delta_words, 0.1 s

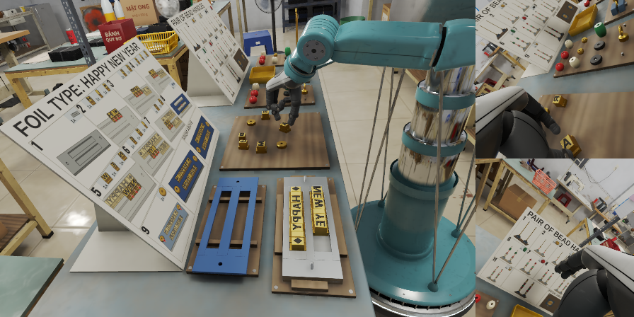R 79 60 954, 0 100 0, -92 0 38, 96, tips 15 -12 123, 21 106 124, 4 106 125. L 71 342 655, 0 100 0, 67 0 -74, 14, tips 15 -26 124, 15 -67 125, 6 -44 74. Base. Camera 379, -7 56 82, 99 13 0

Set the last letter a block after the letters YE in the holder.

L right 1 down 6 away 1 ccw 1 open 1t500500500i500500500m500500500 B500500500
